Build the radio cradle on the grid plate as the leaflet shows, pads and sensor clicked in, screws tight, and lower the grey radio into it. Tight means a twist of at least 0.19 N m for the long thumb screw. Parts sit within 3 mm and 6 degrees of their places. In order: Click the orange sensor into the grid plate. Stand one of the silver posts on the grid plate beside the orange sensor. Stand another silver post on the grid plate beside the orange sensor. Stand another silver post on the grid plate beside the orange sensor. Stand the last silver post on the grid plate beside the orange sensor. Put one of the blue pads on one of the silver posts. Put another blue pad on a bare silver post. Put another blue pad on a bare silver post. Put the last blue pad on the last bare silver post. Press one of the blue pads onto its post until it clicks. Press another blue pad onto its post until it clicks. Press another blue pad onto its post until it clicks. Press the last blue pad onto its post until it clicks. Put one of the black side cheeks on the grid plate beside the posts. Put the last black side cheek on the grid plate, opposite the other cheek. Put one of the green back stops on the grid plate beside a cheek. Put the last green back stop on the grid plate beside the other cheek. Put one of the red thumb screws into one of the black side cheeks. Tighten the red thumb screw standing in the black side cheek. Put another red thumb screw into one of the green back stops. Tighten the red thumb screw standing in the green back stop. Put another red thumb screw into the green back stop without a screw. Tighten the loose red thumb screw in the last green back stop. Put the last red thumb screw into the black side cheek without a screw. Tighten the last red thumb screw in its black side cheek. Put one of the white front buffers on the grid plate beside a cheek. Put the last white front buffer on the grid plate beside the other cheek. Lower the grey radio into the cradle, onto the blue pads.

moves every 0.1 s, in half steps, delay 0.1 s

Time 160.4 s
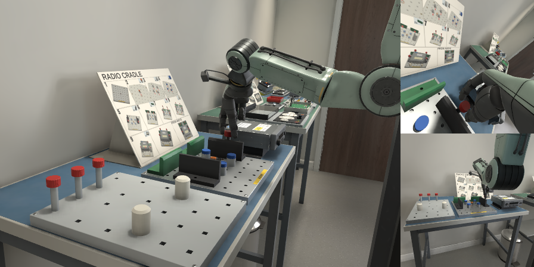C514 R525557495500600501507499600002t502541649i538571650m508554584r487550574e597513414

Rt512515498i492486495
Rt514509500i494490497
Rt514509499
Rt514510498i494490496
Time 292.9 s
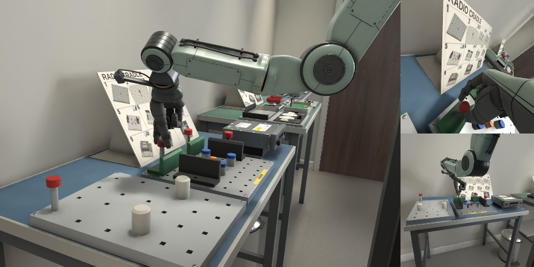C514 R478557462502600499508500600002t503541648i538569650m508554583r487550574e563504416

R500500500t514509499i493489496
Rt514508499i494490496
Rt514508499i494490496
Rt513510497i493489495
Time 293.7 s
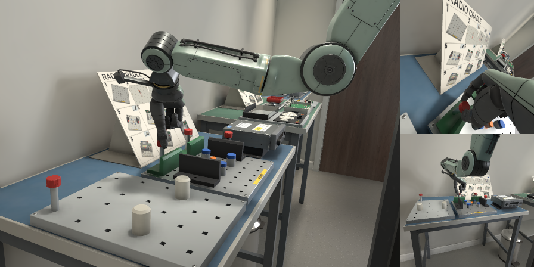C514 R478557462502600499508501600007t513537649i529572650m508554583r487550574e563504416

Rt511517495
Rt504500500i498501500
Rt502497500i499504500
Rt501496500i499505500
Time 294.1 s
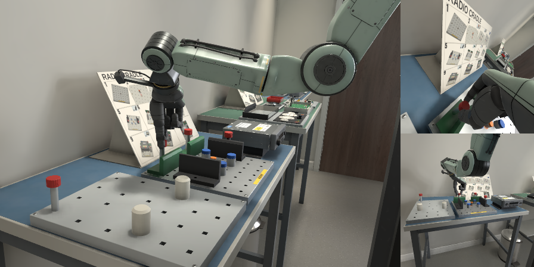C514 R478557462502600499508500600011t520535649i521575650m508554583r487550574e563504416

Rt497497500i504503500
Rt489501500i510499500
Rt484506500i515494500
Rt485509499i514491499
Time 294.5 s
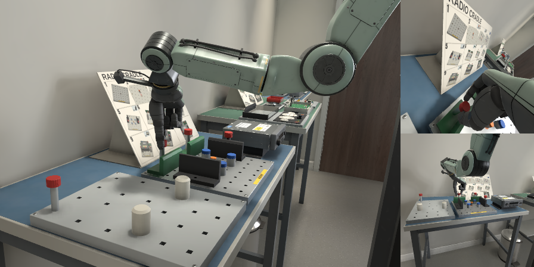C514 R478557462502600499508500600016t517531649i526578650m508554583r487550574e563504416

Rt493510499i507491499
Rt503511499i498489498
Rt511514499i492486496
R500500500t513514498i492486495
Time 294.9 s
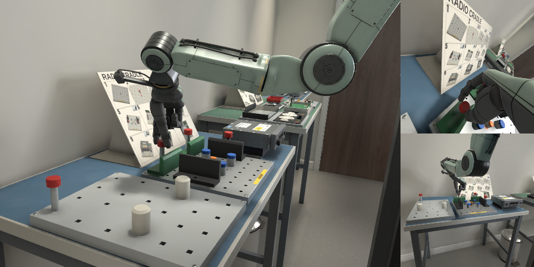C514 R478557462502600499508501600000t504542649i537566649m508554583r487550574e563504416

Rt514509499i494490496
Ri493490496
Rt515509498i493490495
Rt515511497i493489495
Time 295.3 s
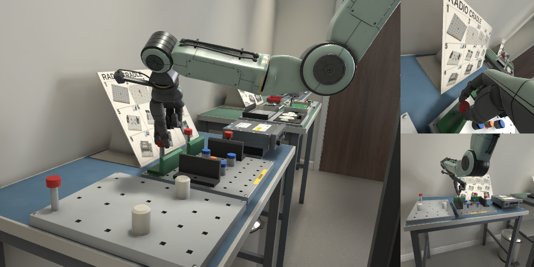C514 R478557462502600499508500600001t507541649i535568650m508554583r487550574e563504416

Rt514512495i493488494
Rt514514495i493487494
hold
Rt511517495i497485495
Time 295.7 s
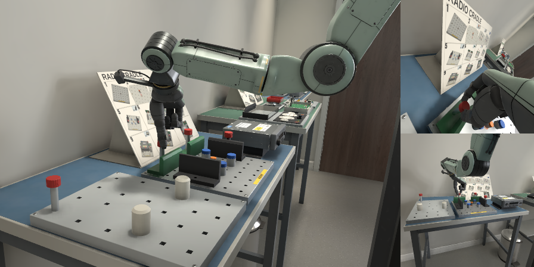C514 R478557462502600499508500600008t515536649i527572650m508554583r487550574e563504416

hold
Rt503498500i497503500
Rt501496499i498505499
Rt499496499i501504499
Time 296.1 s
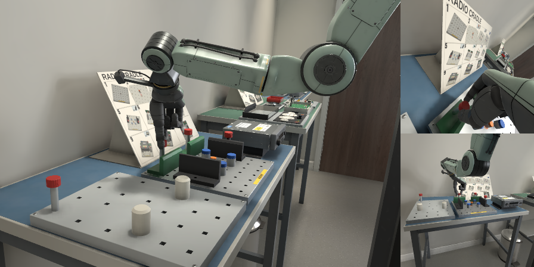C514 R478557462502600499508500600011t521535649i521575650m508554583r487550574e563504416

Rt492499500i507502500
Rt486503500i514497500
Rt484508500i516492500
Rt489510500i510491500
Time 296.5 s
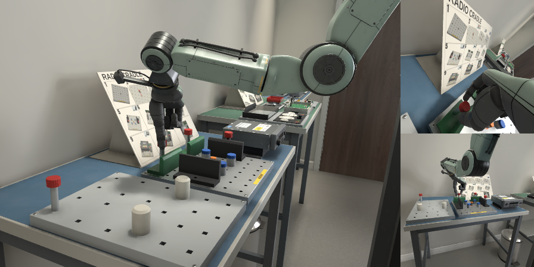C514 R478557462502600499508500600013t510533649i532576650m508554583r487550574e563504416

Rt499511500i501490499
Rt509513499i494487497
Rt513514498i492485495
R500500500t514508499i493490496
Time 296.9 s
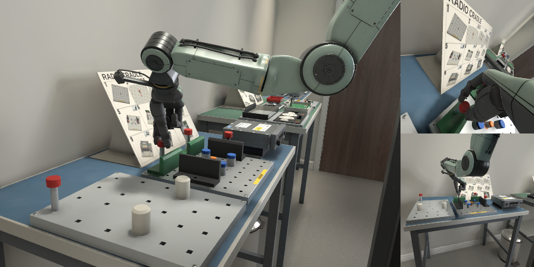C514 R478557462502600499508501600000t505543649i537566649m508554583r487550574e563504416

hold
Rt514509498i493490495
Rt513510497i493489495
Rt514512496i493489495
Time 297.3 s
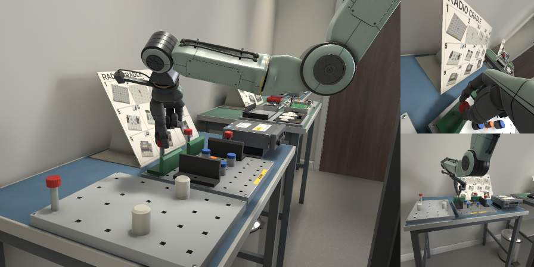C514 R478557462502600499508501600002t509540649i534568650m508554583r487550574e563504416

Rt514513495i494488494
Rt513515495i494486494
Rt512516495
hold
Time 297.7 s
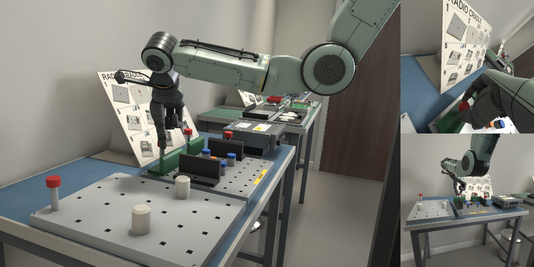C514 R478558462502600499508500600009t516536649i526573650m508554583r487550574e563504416

Rt504500499i498502500
Rt502497499i498505500
Rt501496499i499505500
Rt495498500i504502500
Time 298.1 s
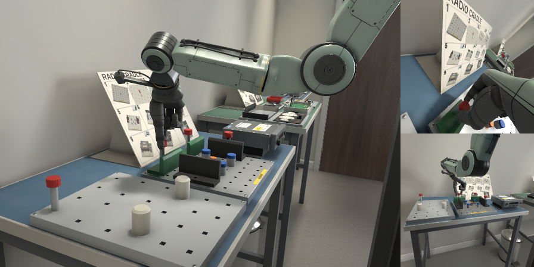C514 R478557462502600499508500600014t521533648i521577650m508554583r487550574e563504416

Rt488501500i512499500
Rt484507500i516494500
Rt486509500i514492500
Rt495510500i505491499
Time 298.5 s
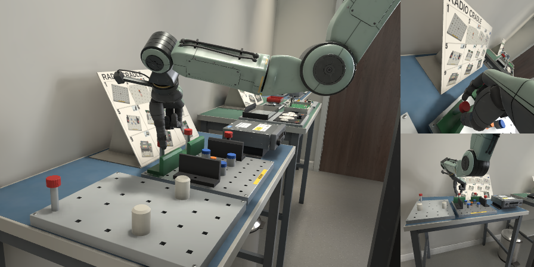C514 R478557462502600499508500600013t509533649i533576650m508554583r487550574e563504416

Rt505512499i496488497
Rt512515498i491485495
Rt514509500i493489497
Rt514509499
